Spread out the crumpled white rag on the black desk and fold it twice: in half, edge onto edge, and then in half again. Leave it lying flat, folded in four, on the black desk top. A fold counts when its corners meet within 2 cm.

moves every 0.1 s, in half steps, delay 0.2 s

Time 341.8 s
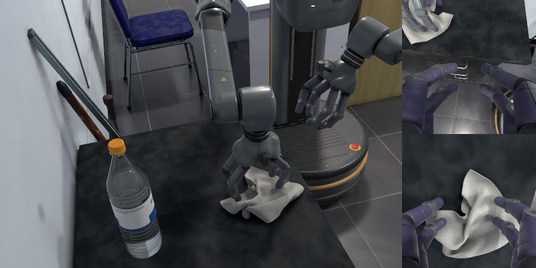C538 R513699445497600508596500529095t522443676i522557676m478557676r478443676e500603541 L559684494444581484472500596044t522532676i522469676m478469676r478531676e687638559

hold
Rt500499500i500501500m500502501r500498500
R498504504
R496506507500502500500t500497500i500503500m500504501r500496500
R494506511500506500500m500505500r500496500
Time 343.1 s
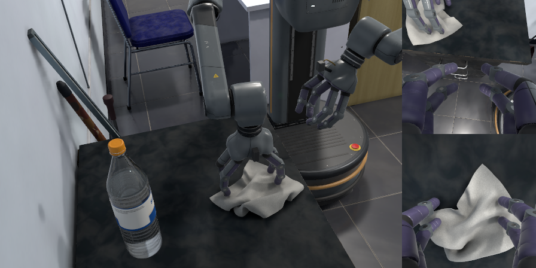C538 R510699451499600506598500517112t522434676i522566676m478571676r478429676e493599546 L559684494444581484472500596044t522532676i522469676m478469676r478531676e687638559

R499504501503500500500m500498500r500502500
Rm500497500r500503500
Rm500496500r500504500
Rm500496500r500504500
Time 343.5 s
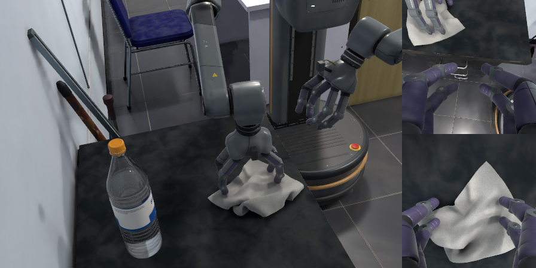C538 R510699452499600507599500517113t522434676i522566676m478571676r478429676e493599546 L559684494444581484472500596044t522532676i522469676m478469676r478531676e687638559

R499504501m500496501r500504501
Rm500496501r500504501
Rr500505501
R497504503t500498500i500502500m500498501r500503501
R494506508501504501500
R493506515501508501500t500494500i500506500m500503501r500497501
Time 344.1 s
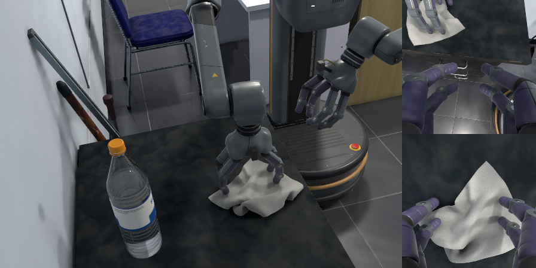C538 R510699452499600507598500517114t522434676i522566676m478568676r478432676e493599546 L559684494444581484472500596044t522532676i522469676m478469676r478531676e687638559

R488506525501510499500m500503500r500495500
R485506531501512499500t500496500i500505499m500504500r500494500
R485506536503516500500t500494500i500507500m500508500r500491500
R489504541503518500500t500497500i500504500m500506500r500494500
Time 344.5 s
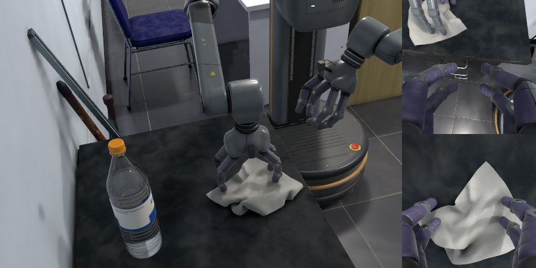C538 R508699455499600507599500511125t522428676i522572677m478572676r478429676e489596549 L559684494444581484472500596044t522532676i522469676m478469676r478531676e687638559

R493504542503518500500t500491500i500509500m500511499r500488499
R498504544503516500500t500496500i500503500m500505500r500494500
R498504544501516499500t500490499i500510499m500512498r500487498
R498504544503518500500t500497500i500503500m500506500r500495500
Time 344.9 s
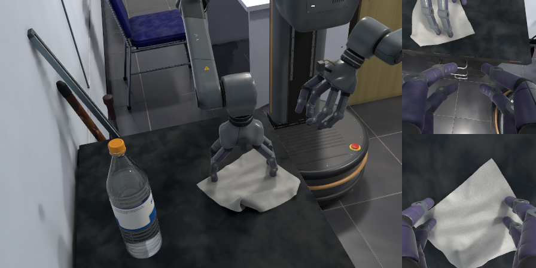C538 R507700464500600507600500498141t522420676i522581676m478582676r478417676e483593556 L559684494444581484472500596044t522532676i522469676m478469676r478531676e687638559

R498506544503518500500t500490497i500510497m500513496r500488496e474496528
R498506541500516500500t500497500i500503500m500503500r500497499e471500530
R496508542501516499500t500490495i500510495m500509495r500489494e472500529
R498508544503518500500t500492495i500509495m500509494r500489493e477498528
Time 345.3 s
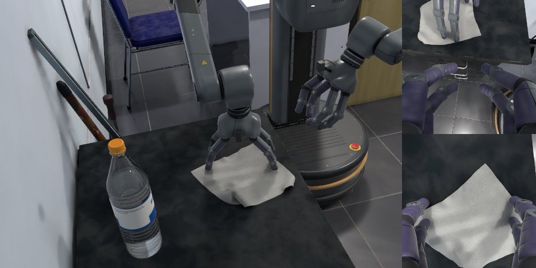C538 R507700473501600507599500485151t522411675i522589675m478594674r478406674e477592563 L559684494444581484472500596044t522532676i522469676m478469676r478531676e687638559

R498508544503518500500m500509493r500490493
R498504541503516500500m500506495r500495495
R498500535503514500500m500502497
R499498528501512499500m500497501r500502500
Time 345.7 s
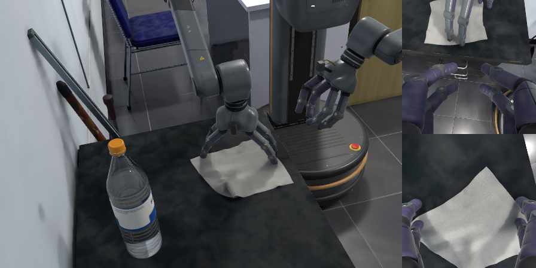C538 R506702482502600507596500472151t522402670i522598670m478603668r478395667e472591569 L559684494444581484472500596044t522532676i522469676m478469676r478531676e687638559

R500500520500510500500m500495503r500505503
R500500514r500506504
hold
Rm500497501
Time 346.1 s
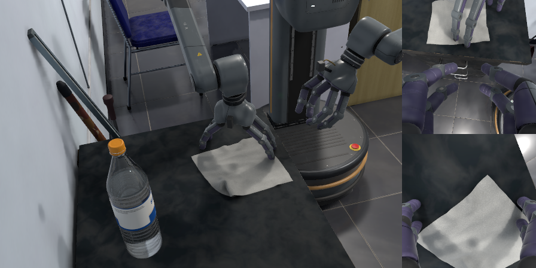C538 R506702488503600507593500464151t522402669i522599670m478601668r478398667e469591574 L559684494444581484472500596044t522532676i522469676m478469676r478531676e687638559

Rm500498501
Rm500498501
R500496500
R499474499
R497452494t500504503i500493504m500495504r500507504
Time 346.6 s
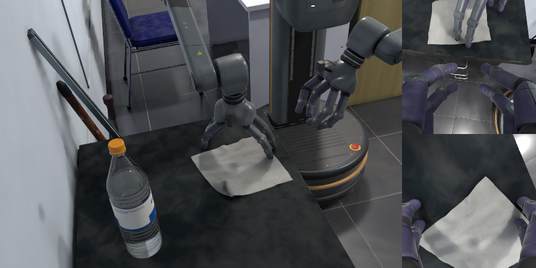C538 R506701488503600507593500464151t522402669i522599670m478599669r478401669e469591574 L559684494444581484472500596044t522532676i522469676m478469676r478531676e687638559

R499448484500490500500t500511507i500486507m500488507r500514507
R499456473500478500500t500511506i500487506m500488506r500513506
R495464460501470501500t500510503i500488503m500487503r500511503
R492470455501468501500t500507501i500489501m500489501r500511501
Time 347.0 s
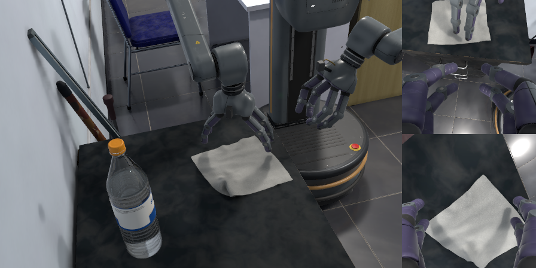C538 R505691485502600507596500472151t522411675i522588675m478589675r478412675e470588574 L559684494444581484472500596044t522532676i522469676m478469676r478531676e687638559

R493472452500466500500t500504500i500488500m500488500r500512500
R493476452500466500500t500503500i500489500m500488500r500512500
R493488452500466500500t500507500i500489500m500488500r500511500
R494500450500466500500t500510500i500489500m500488500r500512500
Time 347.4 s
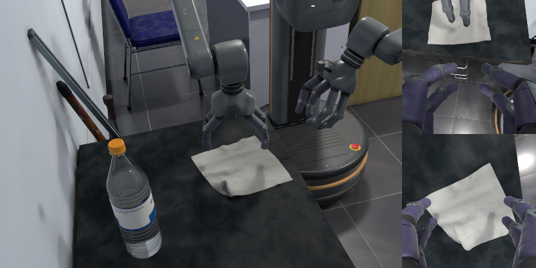C538 R504685476501600508600500495137t522418676i522574676m478575676r478425676e475587569 L559684494444581484472500596044t522532676i522469676m478469676r478531676e687638559

R494512448500466500500t500510500i500489500m500488500r500512500
R494520448500466500500t500509500i500489500m500488500r500512500
R493522449500466503500t500509500i500489500m500488500r500512500
R494520453499468501500t500509500i500490500m500495500r500505500
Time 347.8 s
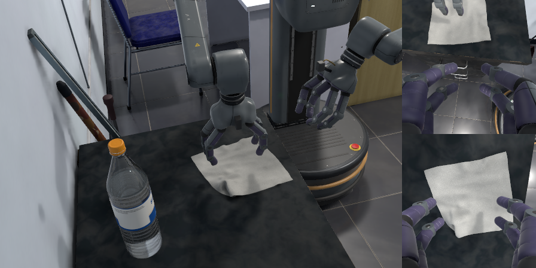C538 R502687463498600510597499524109t522431676i522559676m478559676r478441676e484591557 L559684494444581484472500596044t522532676i522469676m478469676r478531676e687638559

R498512472499482501500t500510500i500496500m500495500r500505500
R497504491t500510500i500497500m500497500r500503500
Rt500510500
Ri500485499m500486499r500514499
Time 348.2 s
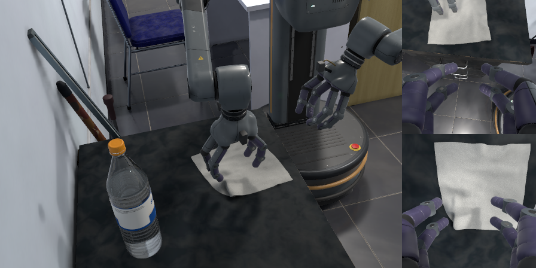C538 R501690456496599510592500539088t522444676i522551676m478551676r478449676e488594551 L559684493444581484472500596044t522532676i522469676m478469676r478531676e687638559

Rt500501500i500499500m500499500r500501500
Rt500501500
R500508500
R500520500
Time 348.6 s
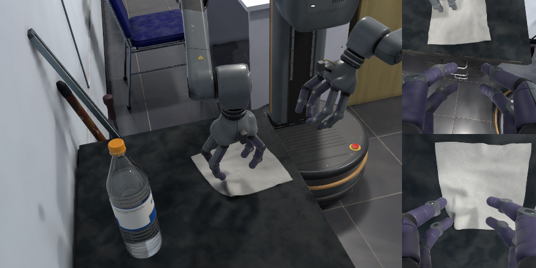C538 R501690456496599509592500538078t522449676i522547676m478547676r478453676e488594551 L559684494444581484472500596044t522532676i522469676m478469676r478531676e687638559

R501528501
R501530501
R501530499
R501530499
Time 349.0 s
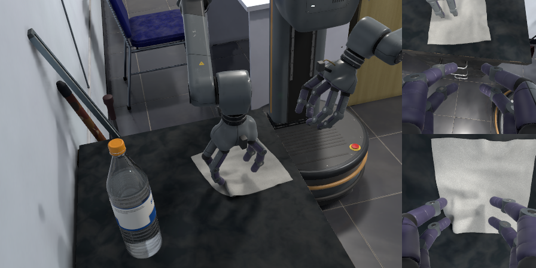C538 R501695457496599509592500538080t522450676i522549676m478549676r478451676e488596550 L559684494444581484472500596044t522532676i522469676m478469676r478531676e687638559

R501520501e496512498
R501508501
hold
hold
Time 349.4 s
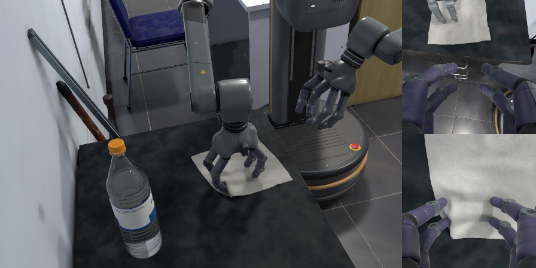C538 R501699456496600509592500538080t522450676i522549676m478549676r478450676e488598549 L559684494444581484472500596044t522532676i522469676m478469676r478531676e687638559

R497506500t500498499i500502499m500503500r500498500
R494506500t500496499i500505499m500506500r500495500
R493506498t500495500i500505500m500508500r500493500
R492506497t500497500m500508500r500493500
R492506497t500495500i500506500m500512500r500489500
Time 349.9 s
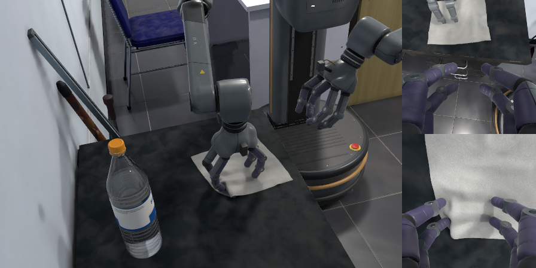C538 R500699456496600509592500538087t522446676i522553676m478552675r478448676e488598549 L559684494444581484472500596044t522532676i522469676m478469676r478531676e687638559

R492506497t500497500i500504500
R490506498t500493500i500508500m500514500r500487500
R490504498t500496500i500504500m500509500r500492500
R490504498t500492500i500508500m500514500r500486500
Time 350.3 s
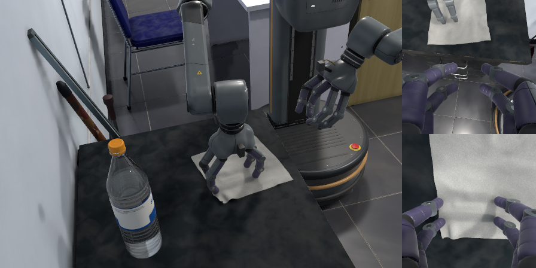C538 R499699455496600509592500538098t522441676i522559676m478562676r478439676e488599549 L559684494444581484472500596044t522532676i522469676m478469676r478531676e687638559

R493506498r500489499
Rm500509499r500492499
R499500501r500504500
R500480503m500501500r500507501
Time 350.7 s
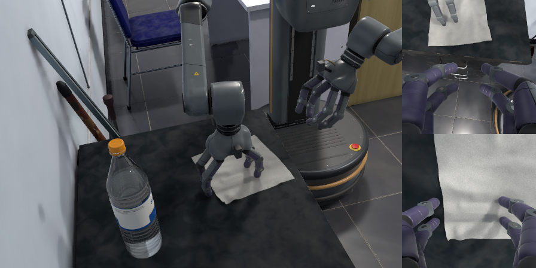C538 R497699455497600509592500538112t522434676i522566676m478573676r478427675e488599549 L559684494444581484472500596044t522532676i522469676m478469676r478531676e687638559

R500458503500498500500t500506500i500496500m500497501
R497452506499488499500t500511500i500488500m500487501r500511500
R496458510499476499500t500509500m500487501r500512500
R494466511497468497500i500488500m500488500r500512500
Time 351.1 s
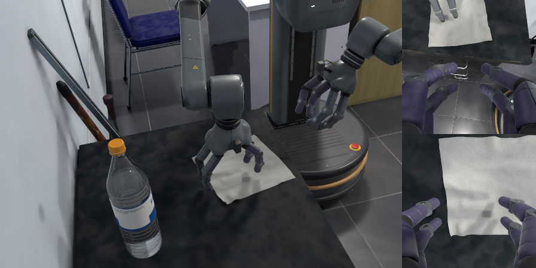C538 R497693455496600508591500542103t522439676i522562676m478571676r478435676e487596551 L559684494444581484472500596044t522532676i522469676m478469676r478531676e687638559

R493472513497466497500t500502500i500488500m500488500r500512500
R493474513497466497500t500503500i500495500m500489500r500512500
R494472514496466496500t500505500i500495500m500488500r500505500
R494472514496466496500t500508500i500496500m500490500r500505500
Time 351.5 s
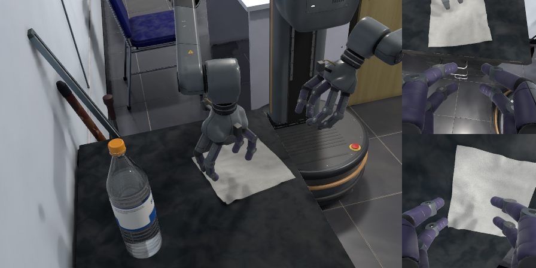C538 R495686458497600505577499563084t522445676i522548676m478555676r478450676e482593556 L559684494444581484472500596044t522532676i522469676m478469676r478531676e687638559

R494472514497466497500t500504500m500495500e474502525
R493472513497466497500t500505500i500498500m500496500
R494474511497468497500t500501500i500498500m500498500
R497484508499480499500t500507500i500490499m500490499r500510499
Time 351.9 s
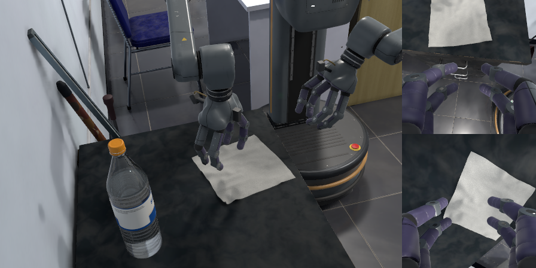C538 R494680460499600501560500580075t522451676i522545676m478547676r478454676e478593561 L559684494444581484472500596044t522532676i522469676m478469676r478531676e687638559

Rt500503500i500500499m500499500r500501500
Rt500506499i500494499m500493499r500507499
Rt500499500i500505500m500504500r500496500
R500500500500498500500t500504500i500497500m500496500r500504500 L494498497
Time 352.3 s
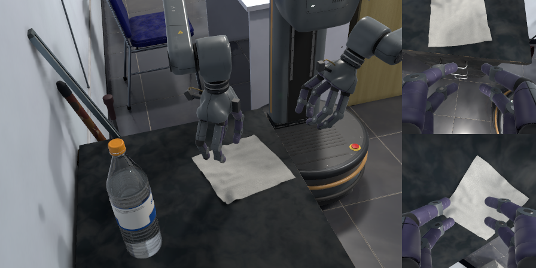C538 R494678462500600500550500587065t522457676i522541675m478541676r478459676e475593564 L559684494444581484472500596044t522532676i522469676m478469676r478531676e687638559

R500506500500486500500t500511501i500496501m500496501r500504501 L465488481500496500500
R499514499500472500500t500511500i500496500r500504500 L434480463500492500500
R496518498500468500500t500505500i500496500m500495500r500505500 L418476454500490500500
R496518498500466500500t500502500i500495500m500495500r500505500 L418478454500490500500
